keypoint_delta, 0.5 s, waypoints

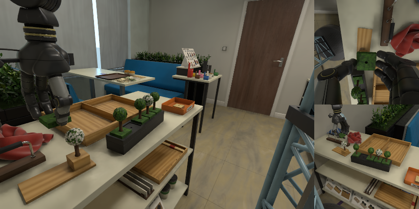R -266 174 393, -3 100 2, -80 -3 60, 52, tips 0 -39 175, 30 36 178, 0 36 178, -30 36 178. Camera 364, 1 34 94, 100 -4 0

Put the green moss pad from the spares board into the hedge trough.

R605467638487500518504499488t500510498i500495499m500495499r500495499
